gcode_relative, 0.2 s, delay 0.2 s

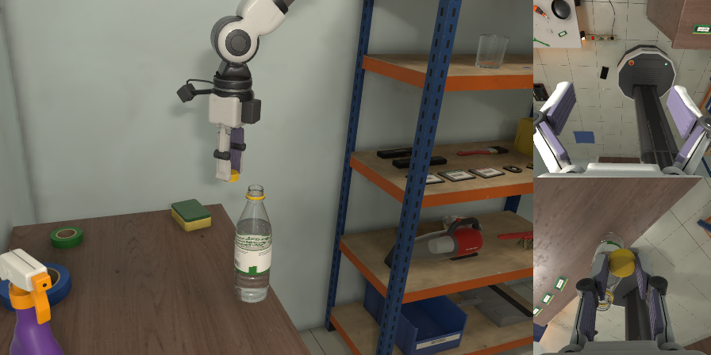R 555 -540 224, 2 -1 -100, -70 -71 -1, 30. L 563 247 398, 0 0 -100, 0 -100 0, 96. Camera 765 187 523, -33 -86 -38, -94 34 5

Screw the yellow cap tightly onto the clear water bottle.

T1 G91 G1 X-7.4 Y21.8 Z3.2 A0.0 B0.1 C3.4 S0.4
T2 G91 G1 X0.1 Y0.4 Z-0.1
